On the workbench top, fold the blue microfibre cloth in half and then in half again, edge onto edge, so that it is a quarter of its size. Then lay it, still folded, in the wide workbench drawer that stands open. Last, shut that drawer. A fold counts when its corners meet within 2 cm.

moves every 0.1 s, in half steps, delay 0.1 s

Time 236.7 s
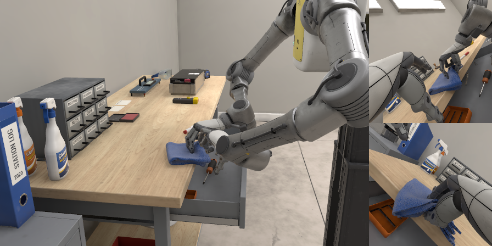C519 R504632557456590493412456485009t517538633i526564634m507564634r489545564e560578650 L516617515466574558537567436104t509510633i526388635m507387635r489456571e577543413

Rt500504499i499497499
Rt500507498i499496499m500497499
R503494501499500498500t500508498i499495499m500496499
R503486501500500494500t500509498i499494499m500495499
R504474500501500491500t500510497m500495498r500500499
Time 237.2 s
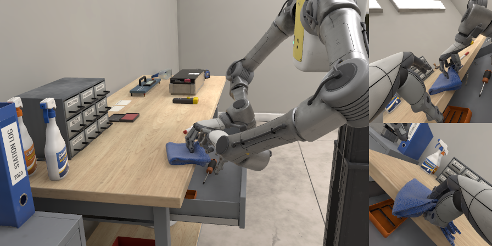C519 R504631557458590493411457485008t517539633i525563635m507564634r489545564e559578651 L516617515466574558537567436104t509510633i526388635m507387635r489456571e577543413

R504458500503498490500t500510497i499493498m500495498r500501498
R503442503502492493500t500505499i500495499m500497499e474470516
R501428504499488498500t500505499r500501498e469458526
R500418500499480503500t500506499e467450532
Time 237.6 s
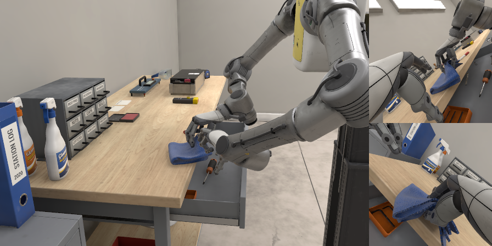C519 R505622558463593492409462481008t517539633i526562635m507563635r489546562e555572654 L516617514466574558537567436104t509510633i526388635m507387635r489456571e577543413

R502416493500472506500t500507498m499496499e464442535
R506424483501464504500t500508498i499495498r500500499e462438531
R511440472503462501500t500507498e462438523
R513454465504460499500t500508498i499494498m500495498e462440512
